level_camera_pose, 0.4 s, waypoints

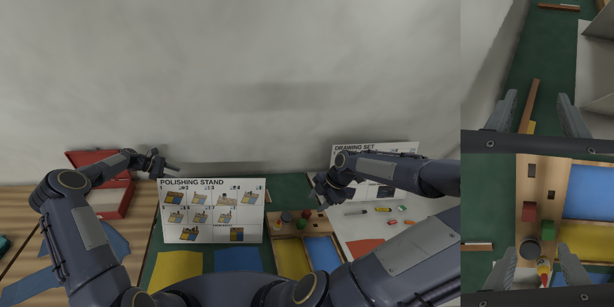R 330 610 343, -14 99 -3, 23 0 -97, 50. L -260 679 534, 77 62 11, 15 0 -99, 49. Base. Camera 812, 0 71 71, 100 0 0
R583652336486599497523500403050 L435670383577562511515500401049 B500500500

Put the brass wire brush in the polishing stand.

R583653336486599497523500403050 L442699386578562512515500401048
